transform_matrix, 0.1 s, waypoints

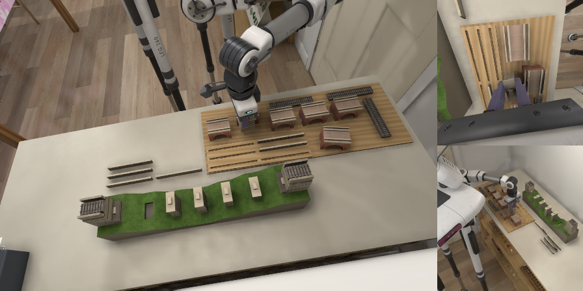R 596 -92 92, 1 0 -100, -96 29 -1, 22. Base. Camera 932 -302 670, -46 16 -87, 52 85 -12
matrix: -0.289 -0.957 0.008 0.596 -0.957 0.289 0.001 -0.092 -0.003 -0.008 -1.000 0.092; gripper: 0.022
base: 0.000 0.000 0.000

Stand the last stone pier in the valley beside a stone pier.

matrix: -0.182 -0.983 0.009 0.601 -0.983 0.182 0.002 -0.120 -0.003 -0.008 -1.000 0.133; gripper: 0.017
